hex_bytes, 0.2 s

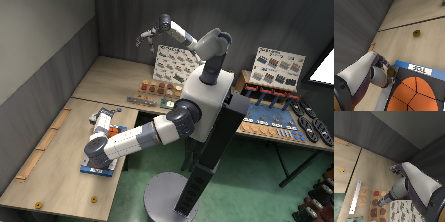R -38 634 1244, 0 100 0, -90 0 44, 96, tips 15 -12 123, 21 106 124, 4 106 125, -13 107 122, -28 104 102. L -260 1015 874, 0 100 0, 67 0 -74, 17, tips 15 -25 124, 16 -67 125, 7 -45 70, -10 -42 63, -22 -41 56. Camera 1066, 11 68 73, 99 -16 0

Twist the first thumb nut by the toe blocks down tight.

800800800800800800000800800800800800800800800800800800800800800800800800800800800800FFF7EF7A77F38048567F3800800800800800800800800800
